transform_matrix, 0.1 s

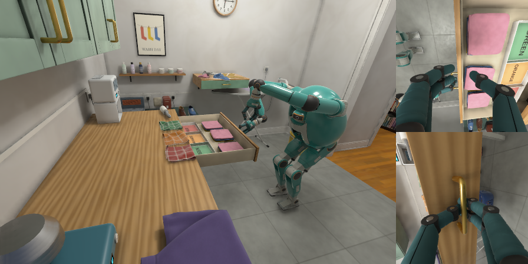R 598 -97 793, 89 0 -46, -46 0 -89, 0, tips 0 -2 142, 12 1 145, -12 0 145. L 623 64 980, 10 -9 -99, 99 -7 10, 27, tips 0 23 145, 12 -21 147, -12 -21 147. Base. Camera 1262 1082 1433, -24 -86 -44, -97 25 3
right matrix: 0.003 -0.456 0.890 0.598 -1.000 -0.004 0.001 -0.097 0.003 -0.890 -0.457 0.793; gripper: 0.000; thumb: 0.000 -0.002 0.142; index: 0.012 0.001 0.145; middle: -0.012 0.000 0.145
left matrix: 0.074 0.993 0.097 0.623 0.994 -0.065 -0.090 0.064 -0.083 0.103 -0.991 0.980; gripper: 0.027; thumb: 0.000 0.023 0.145; index: 0.012 -0.021 0.147; middle: -0.012 -0.021 0.147
base: 0.000 0.000 0.000

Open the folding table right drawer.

right matrix: 0.003 -0.456 0.890 0.595 -1.000 -0.004 0.001 -0.097 0.003 -0.890 -0.456 0.793; thumb: 0.000 0.017 0.130; index: 0.012 -0.016 0.134; middle: -0.012 -0.016 0.134
left matrix: 0.074 0.993 0.097 0.622 0.994 -0.065 -0.090 0.064 -0.083 0.103 -0.991 0.980; thumb: 0.000 0.022 0.146; index: 0.012 -0.022 0.146; middle: -0.012 -0.021 0.146
